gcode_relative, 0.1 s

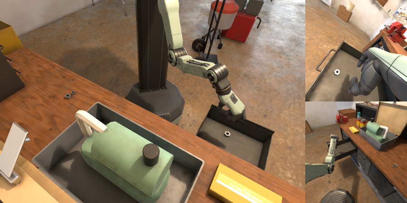R 694 199 190, -1 0 -100, 81 59 0, 25, tips 22 26 128, 22 87 131, 8 53 90, -13 48 80. Camera 1140 -312 920, -64 16 -75, 22 98 3

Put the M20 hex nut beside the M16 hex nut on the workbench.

G91 G1 X3.6 Y14.7 Z-17.5 A0.0 B0.0 C0.0 S25.0
